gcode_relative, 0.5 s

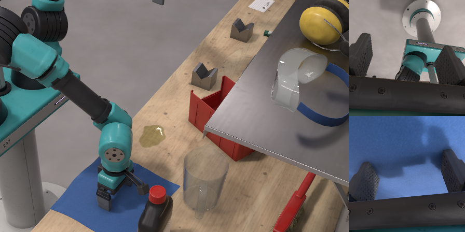R 631 -228 913, 0 0 -100, 2 -100 0, 94. L 462 295 1245, 0 0 -100, 0 -100 0, 94. Camera 1182 -1030 2061, -33 67 -66, 86 50 8

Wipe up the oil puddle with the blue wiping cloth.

T1 G91 G1 X0.3 Y-0.1 Z-0.9
